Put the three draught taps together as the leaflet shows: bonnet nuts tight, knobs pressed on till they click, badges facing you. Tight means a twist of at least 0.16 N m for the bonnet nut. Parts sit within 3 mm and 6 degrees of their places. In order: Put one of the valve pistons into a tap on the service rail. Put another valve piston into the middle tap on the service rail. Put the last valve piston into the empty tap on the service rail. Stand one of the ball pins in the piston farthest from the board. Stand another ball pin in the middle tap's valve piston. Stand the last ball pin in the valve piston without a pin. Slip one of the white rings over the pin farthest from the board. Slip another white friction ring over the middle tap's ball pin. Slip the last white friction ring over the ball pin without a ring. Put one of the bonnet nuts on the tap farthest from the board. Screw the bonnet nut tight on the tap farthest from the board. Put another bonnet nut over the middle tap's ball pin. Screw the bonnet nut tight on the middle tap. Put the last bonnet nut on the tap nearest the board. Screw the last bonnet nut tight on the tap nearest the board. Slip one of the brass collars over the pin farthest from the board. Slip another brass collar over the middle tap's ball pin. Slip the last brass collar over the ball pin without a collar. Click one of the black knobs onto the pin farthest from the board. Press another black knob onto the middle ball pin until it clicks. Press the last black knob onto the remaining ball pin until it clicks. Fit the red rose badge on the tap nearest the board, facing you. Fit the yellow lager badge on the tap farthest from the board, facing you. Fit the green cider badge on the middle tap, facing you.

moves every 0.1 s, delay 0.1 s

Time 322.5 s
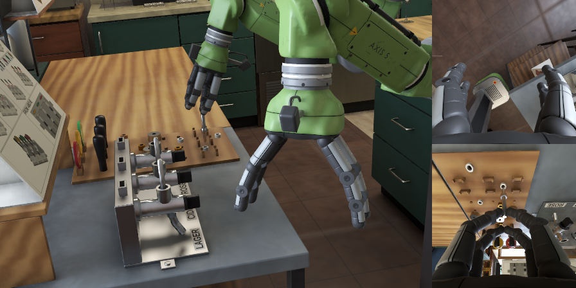C522 R483593542462592493518500402004t518491647i518511647m482506645r482494645e577568549 L522581397492598482408500539126t518574647i518426647m482426647r482574647e586554444

R499510502498500500500
R502508501
R508504501
R514501502
R517500503
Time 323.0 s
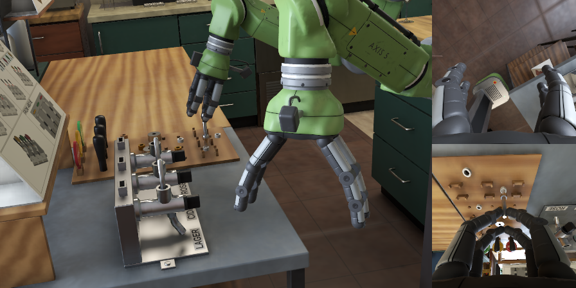C522 R485597543462592491518498402004t518491647i518511647m482506645r482494645e581568549 L522581397492598482408500539126t518574647i518426647m482426647r482574647e586554444

R518500503
R516499502
R513499502
hold
hold
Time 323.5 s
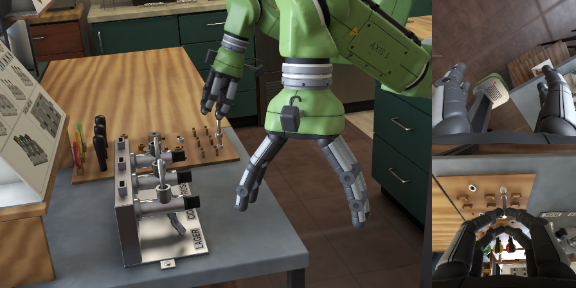C522 R492597544462592491518498402004t518491647i518511647m482506645r482494645e588568549 L522581397492598482408500539126t518574647i518426647m482426647r482574647e586554444

R501500500
hold
hold
hold
R502499501
hold
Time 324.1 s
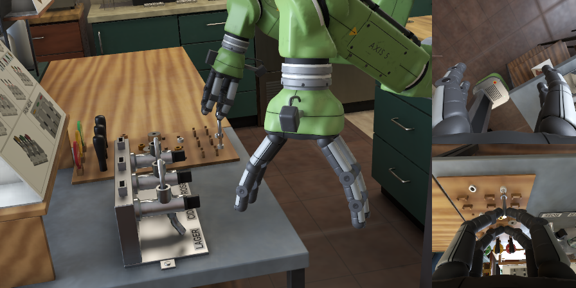C522 R492597544462592491518498402004t518491647i518511647m482506645r482494645e588568549 L522581397492598482408500539126t518574647i518426647m482426647r482574647e586554444

hold
hold
R501489500
R499477498
R493469487
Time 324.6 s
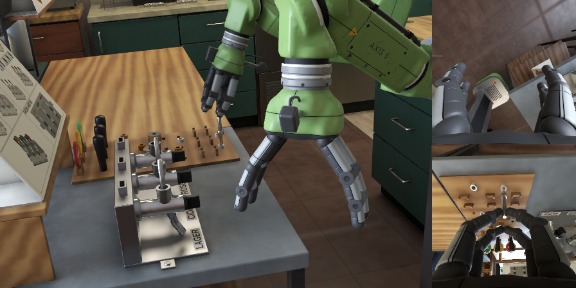C522 R492592543462592491518498402004t518491647i518511647m482506645r482494645e586568549 L522581397492598482408500539126t518574647i518426647m482426647r482574647e586554444

R485467476
R478471466
R475475460501500500500
R474477459
R474478459t500509496i500486494m500491496r500508496
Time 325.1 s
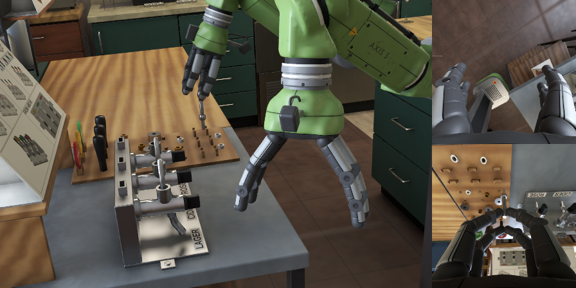C522 R482578527462592492518499402004t518491647i518511647m482506645r482494645e571564547 L522581397492598482408500539126t518574647i518426647m482426647r482574647e586554444

R475477459t500510495i500484493m500489495r500510495
R475477459t500511495i500482492m500488495r500512495
R474478459500500501500t500512494i500480490m500486493r500514493
R474479460t500514493i500479489m500484492r500516492
R477488464i500478489m500483491
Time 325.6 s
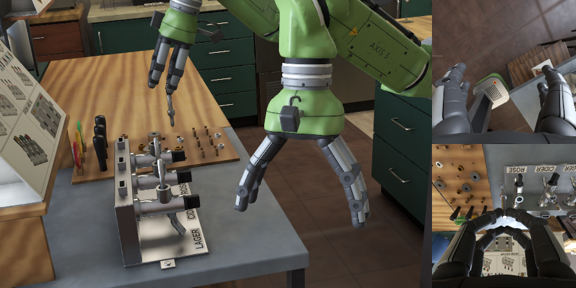C522 R466566501462592493517500402003t519492647i518510647m482506645r482495645e547553532 L522581397492598482408500539126t518574647i518426647m482426647r482574647e586554444

R481498470
R489508483
R497513495
R501510501
Rt500510496i500484493m500489495r500511495
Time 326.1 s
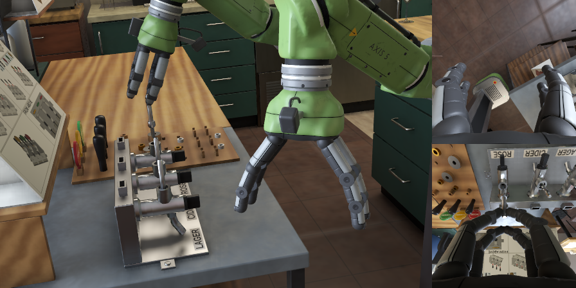C522 R460569492461592493518500402002t519492647i518510647m482505645r482495645e542552528 L522581397492598482408500539126t518574647i518426647m482426647r482574647e586554444

Rt500507498i500489496m500494498r500506498
hold
hold
Rt500507496
R501499502
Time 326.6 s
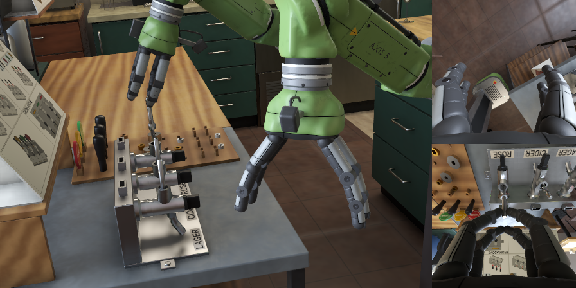C522 R460569492461592493518500402004t519492647i518511647m482506646r482494646e543552528 L522581397492598482408500539126t518574647i518426647m482426647r482574647e586554444

R501499502
hold
hold
R500506501499501499500
R500512502498501498500
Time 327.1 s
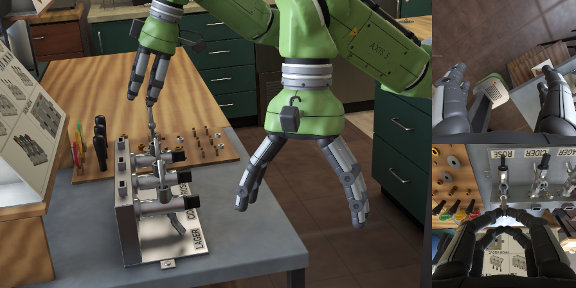C522 R460570493462592492517499401004t519491647i518511647m482506646r482494646e543553528 L522581397492598482408500539126t518574647i518426647m482426647r482574647e586554444

R500516502498500499500
R501517501
R502514501
R502509501
R501505501
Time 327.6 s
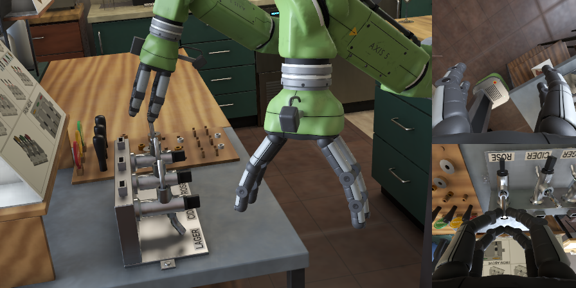C522 R460578493463592491517497401004t519491647i518511647m482506646r482494646e544555530 L522581397492598482408500539126t518574647i518426647m482426647r482574647e586554444

hold
hold
hold
R502505501
R502509501t500505498i501491496m500495498r500505498
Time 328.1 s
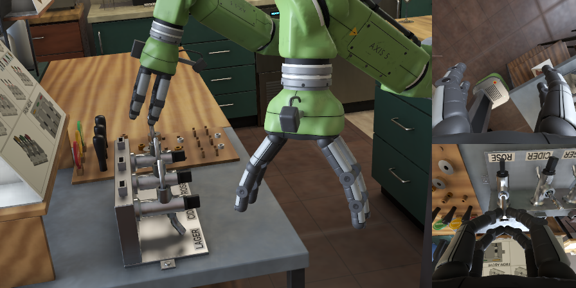C522 R460580493463592491517497401004t519491647i518511647m482506646r482494646e545556530 L522581397492598482408500539126t518574647i518426647m482426647r482574647e586554444

R501506501t500502499i500497499m500498499r500502499
R501501501t500499500i500501500m500501500r500499500
R501501501t500499500i500501500m500501500r500499500
Rt500498500i500502500m500502500r500498500
Rt500498500i500502500m500502500r500498500
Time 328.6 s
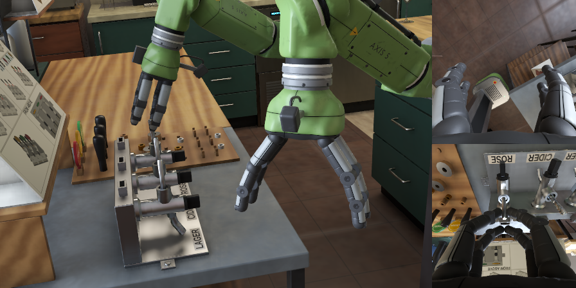C522 R460582493463592491517497401007t519489647i518512648m482508646r482492646e546557530 L522581397492598482408500539126t518574647i518426647m482426647r482574647e586554444

Rt500495500i500505500m500506500r500494500
Rt500494499i500505499m500508500r500492500
Rr500493500
Rt500498500m500505501r500495501
hold
